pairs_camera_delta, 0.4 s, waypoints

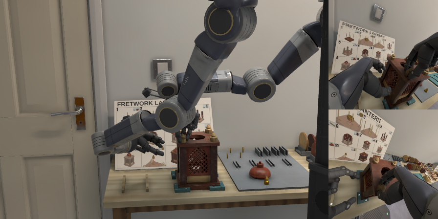R 64 99 1406, 3 98 21, 56 -19 81, 18, tips 15 29 124, 24 62 125, 6 63 125, -10 43 56, -22 42 51. L -15 138 1430, 87 43 23, 4 42 -91, 51, tips 15 -14 125, 24 -80 126, 6 -80 126, -10 -40 66, -21 -39 59. Base. Camera 581, -3 -98 -21

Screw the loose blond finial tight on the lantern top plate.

R: position x=+0 y=+0 z=-1 rotation rx=+0.0 ry=+2.5 rz=+0.4 grip=-15 thumb thumb_x=+2 thumb_y=+16 thumb_z=-5 index index_x=-2 index_y=-8 index_z=-2 middle middle_x=+0 middle_y=-10 middle_z=-4 ring ring_x=+0 ring_y=+0 ring_z=+0 little little_x=+1 little_y=-1 little_z=+1 | L: position x=+0 y=+0 z=+0 grip=+1 thumb thumb_x=+0 thumb_y=+0 thumb_z=+0 index index_x=+0 index_y=+0 index_z=+0 middle middle_x=+0 middle_y=+0 middle_z=+0 ring ring_x=+0 ring_y=+0 ring_z=+0 little little_x=+0 little_y=+0 little_z=+0 | base forward=+0 left=+0 turn_left=+0.0
